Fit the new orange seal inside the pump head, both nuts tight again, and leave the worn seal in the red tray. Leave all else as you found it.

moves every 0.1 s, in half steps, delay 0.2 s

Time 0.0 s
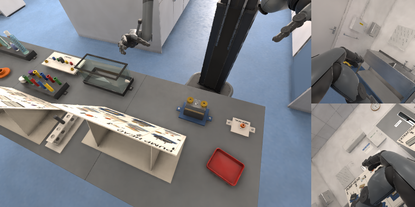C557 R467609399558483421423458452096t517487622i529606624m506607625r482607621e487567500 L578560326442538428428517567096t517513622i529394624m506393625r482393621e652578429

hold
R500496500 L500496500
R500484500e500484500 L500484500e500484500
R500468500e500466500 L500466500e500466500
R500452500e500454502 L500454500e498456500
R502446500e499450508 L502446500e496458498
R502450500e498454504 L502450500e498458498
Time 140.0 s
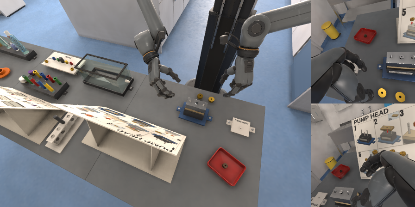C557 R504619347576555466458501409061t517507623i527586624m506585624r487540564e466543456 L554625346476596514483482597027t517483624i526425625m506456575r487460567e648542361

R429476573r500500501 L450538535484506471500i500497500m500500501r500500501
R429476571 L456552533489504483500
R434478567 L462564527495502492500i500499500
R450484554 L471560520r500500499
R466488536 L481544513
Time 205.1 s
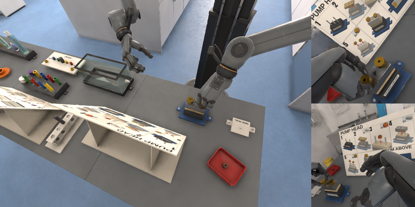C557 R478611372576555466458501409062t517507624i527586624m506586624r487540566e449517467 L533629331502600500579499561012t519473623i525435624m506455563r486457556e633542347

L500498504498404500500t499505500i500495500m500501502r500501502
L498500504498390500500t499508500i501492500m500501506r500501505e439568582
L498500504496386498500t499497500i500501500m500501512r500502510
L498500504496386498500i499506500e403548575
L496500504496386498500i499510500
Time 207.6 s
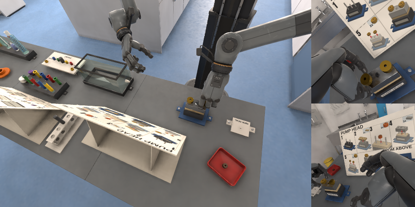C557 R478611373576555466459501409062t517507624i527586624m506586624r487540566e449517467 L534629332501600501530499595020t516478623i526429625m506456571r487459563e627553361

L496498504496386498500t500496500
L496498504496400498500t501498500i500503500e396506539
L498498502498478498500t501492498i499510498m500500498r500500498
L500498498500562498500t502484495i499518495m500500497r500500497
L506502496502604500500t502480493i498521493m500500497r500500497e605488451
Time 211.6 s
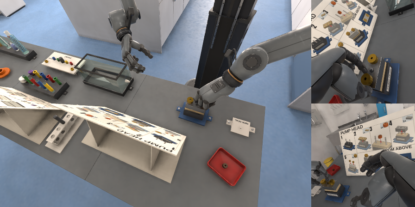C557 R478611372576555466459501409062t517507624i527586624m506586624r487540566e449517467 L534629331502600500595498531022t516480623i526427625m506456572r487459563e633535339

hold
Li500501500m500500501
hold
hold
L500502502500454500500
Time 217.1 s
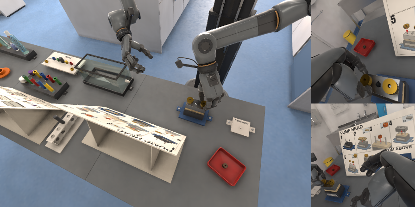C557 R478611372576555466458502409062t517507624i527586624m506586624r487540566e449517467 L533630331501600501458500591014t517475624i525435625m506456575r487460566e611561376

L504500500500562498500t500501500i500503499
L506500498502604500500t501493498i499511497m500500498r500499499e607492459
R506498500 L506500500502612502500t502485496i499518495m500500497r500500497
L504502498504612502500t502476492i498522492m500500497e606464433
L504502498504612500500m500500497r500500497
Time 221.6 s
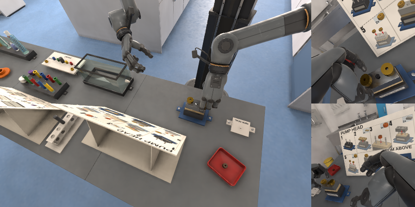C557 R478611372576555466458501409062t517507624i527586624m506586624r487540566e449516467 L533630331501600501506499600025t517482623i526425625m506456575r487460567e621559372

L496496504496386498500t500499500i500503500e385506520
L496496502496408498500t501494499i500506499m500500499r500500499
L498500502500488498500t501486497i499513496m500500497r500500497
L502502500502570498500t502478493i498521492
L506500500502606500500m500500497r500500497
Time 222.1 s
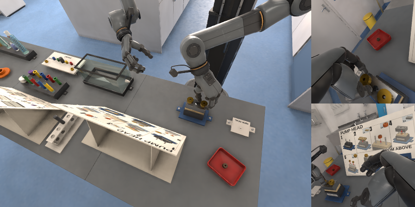C557 R478611372576555466458502409062t517507624i527586624m506586624r487540566e449517467 L533630332501600500434500575012t517472623i525433625m506456574r487460566e599561379

L506500498502612502500t503480493i498520492m500500497r500500497
L506500496502614502500i498519493m500500497r500500497
L506500496502614500500t504479493m500500497r500500497e597450421
R500500498 L506500494502614500500m500500497r500500497
L503502492504612502500t503485496i499513496r500500499e557428402
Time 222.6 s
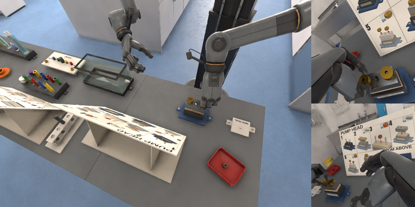C557 R478611373576555466458501409062t517507624i527586624m506586624r487540566e449517467 L533630332502600500534499594008t516471623i525437624m506456568r487460561e627555365

L503500492504612502500t501495499i500504499m500500501r500500501e531418394
L503500490502592502500t499500500i500499500m500500502r500500502
L501502492502512502500t499501500i500499500
L502500494500432500500t499501500i500499500e498552566
L500498506498394500500t500501500i500498500
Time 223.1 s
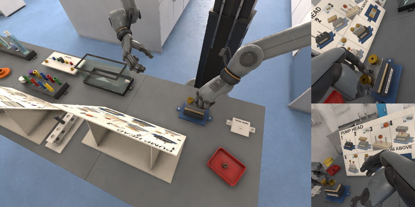C557 R478611372576555466458501409062t517507624i527586624m506586624r487540566e449517467 L533630331502600499591499542012t517473623i525435624m506456568r487460561e634540345

L501496508496386500500t501506500i501493500m500500502r500500501e455574599
L498498506496386498500t501509500i501492501m500500504r500500503e430562589
R498500500 L496500502496386498500t501496500i500502501m500501506r500500505
L496502500496388498500t500494500i499508500
L498500502496388496500t500494500i499506500m500500502e386524560
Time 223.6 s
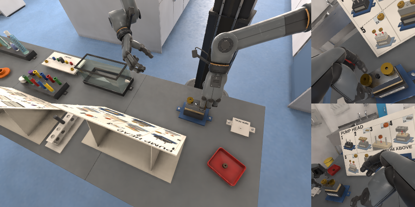C557 R478611372576555466458501409062t517507624i527586624m506586624r487540566e449517467 L533630332501600501517499599023t516481623i526428625m506456572r487460563e626556367

L498498504498386496500t500495500i499505500r500500501
L496496504498408498500t501496499i500504499
L498500504498488498500t502488497i499512496m500500498r500500498
L502500500500568498500t502481494i498521492m500500497r500500497e572500475
L506500500502606500500t502481494i498523491m500500497r500500497
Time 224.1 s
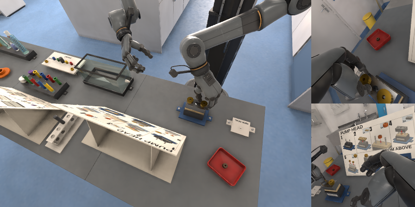C557 R477611372576555466458502409062t517507624i527586624m506586624r487540566e449516467 L532630331502600500438501579009t517471623i525435625m506456574r487460566e599562381

R506498500 L508500499502614502500t502480493i498522491m500500497r500500497
L506502498504614502500t502479493m500500497r500500497e609466430
L506502496504612500500m500500497r500500497
L506500494502612500500t503479493m500500497r500500497e580440410
L505502492502614502500t503485496i499515495r500500499
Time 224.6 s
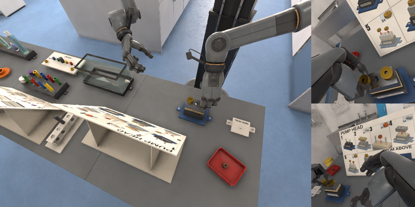C557 R478611373576555466458501409062t517507624i527586624m506586624r487540566e449517467 L533630332502600500534499594008t516471623i525438624m506456569r487460561e626556366

L505502492504614502500t501495499i500504499m500500501r500500501e533416392
L503500490504592502500t500500499i500499500m500500502r500500502
L503500492502512500500t499501500i500499500
L504500494500432500500t499501500i500499500
L502500504498394500500t499500500i500499500e481578604
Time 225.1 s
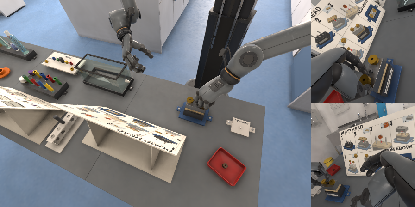C557 R478611372576555466458501409062t517507624i527586624m506586624r487540566e449516467 L533630331502600500591498542012t517474623i525435625m506456569r487460561e634541346

L502498506496386498500t501504500i501494500m500500501r500500501
L498498504496386498500t501509500i501490500m500500503r500500503e428562591
L496500502496386498500t501497500i500499500m500500505r500500505
L496500502496386498500i500499500e394538569
L498500504496386496500t500494500i500499500e390520537
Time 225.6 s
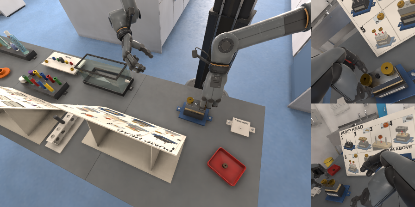C557 R478611373576555466458501409062t517507624i527586624m506586624r487540566e449517467 L533630331501600501517499599022t516480623i526427625m506456571r487460563e626556368

L496498502496388496500t500496500i500498500m500500501
L496496502496408498500t500501500i500501500
L498498502498488498500t501492498i499510498m500500499r500500499e486500499
L502500498500570498500t502484495i499518495m500500497r500500497
L508502495502606500500t502479493i498521493
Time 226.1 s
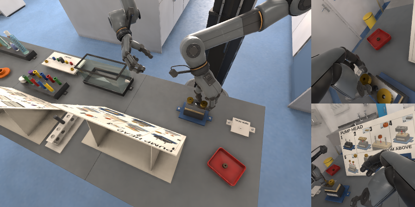C557 R478611372576555466458502409062t517507624i527586624m506586624r487540566e449517467 L532630332501600500438501578012t517472623i526431624m506456574r487460566e600562379

L508502497504612502500m500500497r500500497
L508500495504614500500t502480493m500500497r500500497
L506500494502614500500t502479493i499515495m500500497r500500497
L505502492502614502500m500500497r500500497e578438414
L505502490504612502500t501485496i499511497r500500499e557426402
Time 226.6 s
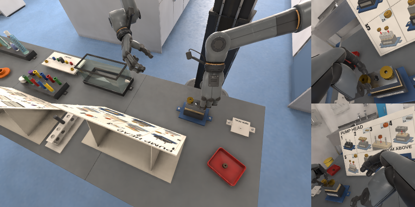C557 R478611373576555466458501409062t517507624i527586624m506586624r487540566e449517467 L533630332502600500524499597007t517470623i525436623m506456570r487460562e622558369

L503502490504612502500t501496499i500503499m500500501r500500501e529418392
L501500488502592502500t501500500i500499500m500500502r500500502
L501500490502512500500t500501500i500498500
L502500494500432500500t499501500i500498500
L500500504498394500500t499500499i500498500e481578604
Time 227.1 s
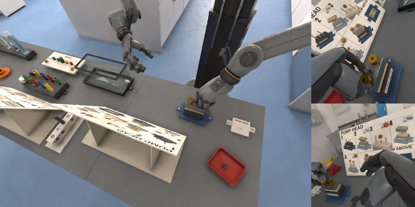C557 R478611372576555466459501409062t517507624i527586624m506586624r487540566e449517467 L533630331502600499591498542011t518473623i525434624m506456569r487460561e634540345

L500498506496386500500t500507500i501494501m500500501r500500501
L498498504496386498500t500509500i500493501m500500503r500500503
L496500502496386498500t500498501i500500501m500500505r500500505e409552582
L496500502496388498500i499509500
L496498502496388498500t500494500i499510500
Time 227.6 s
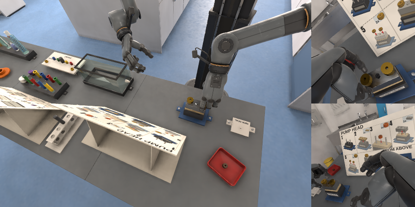C557 R478611373576555466459501409062t517507624i527586624m506586624r487540566e449517467 L534630332501600501517499599022t517480623i526428624m506456572r487460564e626556368

L496498504496386496500t500494500i500505500e377510544
L496498506496408496500t500498500i500500499
L498498504500488498500t501490497i499509497m500500498r500500498
L502500500502568500500t502483494i499518493m500500497r500500497e572498469
L506500498502606500500t502480493i498523492m500500497r500500497
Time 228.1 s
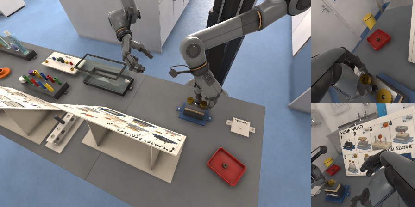C557 R478611372576555466458502409062t517507624i527586624m506586624r487540566e449517467 L532630332501600500434501575011t517472624i525433625m506456575r487460567e598562381

L508500497502614502500t502480493i498520492m500500497r500500497e614478436
L506500498502614502500t502479493m500500497r500500497e609464426
L506500496502612500500m500500497r500500497
L506500494504614500500t503478493m500500497r500500497e576438413
L505500492504614502500t502484496i499513496r500500499
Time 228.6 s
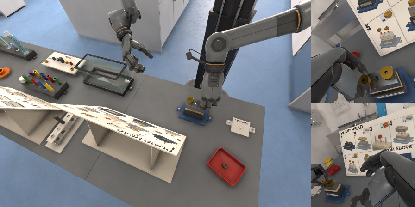C557 R478611372576555466458501409062t517507624i527586624m506586624r487540566e449517467 L533630332502600500524500597008t516471623i525437624m506456570r487460562e622558368

L503500492504614502500t501495499i500504499m500500501r500500501e531418394
L503500490502602502500t500501500i500499500m500500502r500500502e503416394
L503500490502562502500i500499500e493444432
L501500490t499501500i500499500
L500500498502504500500t499501500i500499500
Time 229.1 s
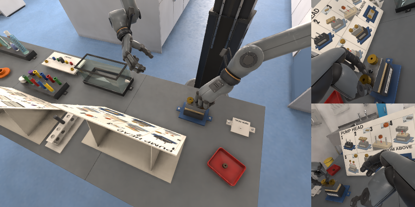C557 R478611372576555466458501409062t517507624i527586624m506586624r487540566e449517467 L533631331502600499594499533012t517474623i525434624m506456569r487460562e633537342

Lt500506500i501494500m500500501r500500501
Lt501510500i501490500m500500503r500500503
Lt501507500i501492500m500500504r500500504
Li500497500m500500504
Lr500500502
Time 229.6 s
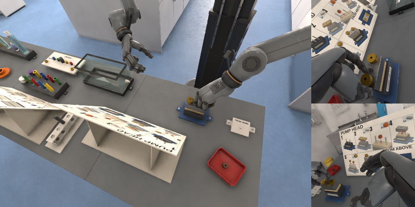C557 R478611372576555466459501409062t517507624i527586624m506586624r487540566e449517467 L534631331502600500595498532024t517481624i526427625m506456571r487460564e633536341

hold
L500500502
hold
hold
L500500500500492500500
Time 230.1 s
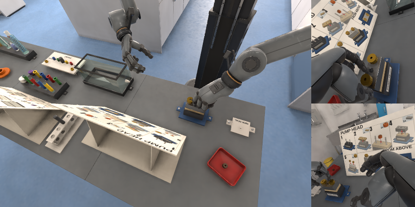C557 R478611372576555466458501409062t517507624i527586624m506586624r487540566e449517467 L533631331502600500595498532026t517483623i526425625m506456574r487460566e633536341

L500500502498454500500
L500498504498414500500e506572592
L504498506496392498500
L502496504496386498500e459574601
L500500504496386498500
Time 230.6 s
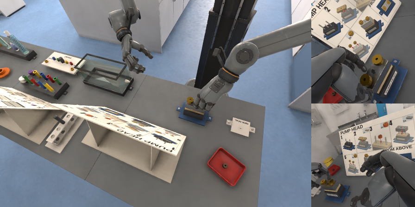C557 R478611372576555466458502409062t517507624i527586624m506586624r487540566e449517467 L533630331502600501573498568026t517483623i526425625m506456574r487460566e634544351

L498500502496386498500t500497500i500502500
L498500502496386498500t500491500i499507500e399540573
L498500504496388496500t500488500i499511500
L496498504496388496500t500498500i500503500
L496498504496402496500t501494499i500505499m500500499r500500499
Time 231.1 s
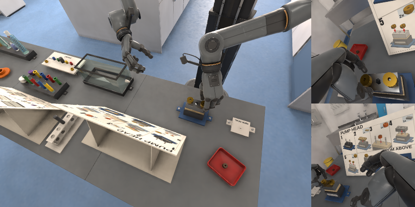C557 R478611372576555466458502409062t517507624i527586624m506586624r487540566e449517467 L533630331501600501467500595015t517475624i525432625m506456574r487460566e610561377

L498500502498480498500t501487496i499512496m500500497r500500497e476500502
L500500500502564500500t502477493i498521492
L506500500502604500500i498521492m500500497r500500497
L508500497502612502500m500500497r500500497e612480444
L506500498502612500500m500500497r500500497e609466428
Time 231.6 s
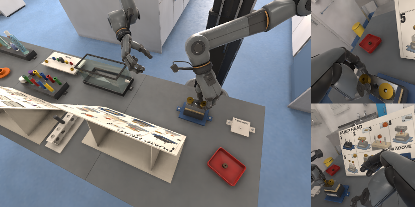C557 R478611372576555466458502409062t517507624i527586624m506586624r487540566e449517467 L533630332502600500470501595008t516470623i525436624m506456571r487460563e610562377

L506502496502612500500t504479493m500500497r500500497
L506502494504612500500m500500497r500500497
L505500492504614502500t503484495i499514495e560428404
L503500492504614502500t501495499i500505499m500500501r500500501e534416389
L501500490504606502500t500501500i500499500m500500502r500500502e506414389
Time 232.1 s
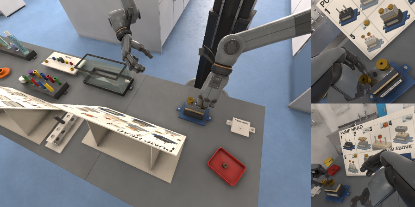C557 R478611373576555466458501409062t517507624i527586624m506586624r487540566e449517467 L533630332502600499568499574008t516471623i525436624m506456567r487460558e633549356

L501500490502566502500i500499500
Lt499501500i500499500
L500500498502504500500t499502500i500499500
Lt500507500i501495500m500500501r500500501
Lt500509500i501491500m500500504r500500504
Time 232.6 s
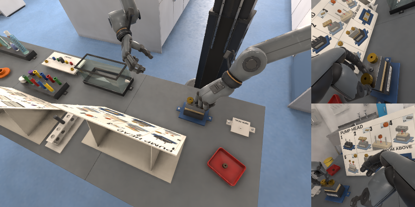C557 R478611372576555466459502409062t517507624i527586624m506586624r487540566e449517467 L534631331502600500595498532013t516473623i525433624m506456568r487460560e633537342

Lt501507500m500500505r500500505
Li500497501m500500504r500500504
L498498500500496500500
L498498502500484502500m500500501r500500501
L500500504500468504500m500500501r500500501
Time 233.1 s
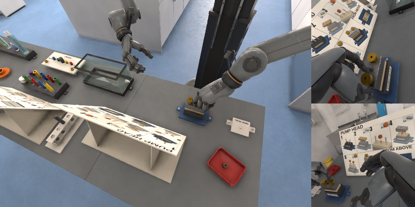C557 R478611372576555466459502409062t517507624i527586624m506586624r487540566e449517467 L534631331502600500594498533025t517482623i526425625m506456574r487460566e633537342

L502500504498442502500
L502500504498422500500e498562586
L500500504498412500500
L500500502498408500500t500497501i500504500
L500500502498408498500t500492501i499509500e445552578
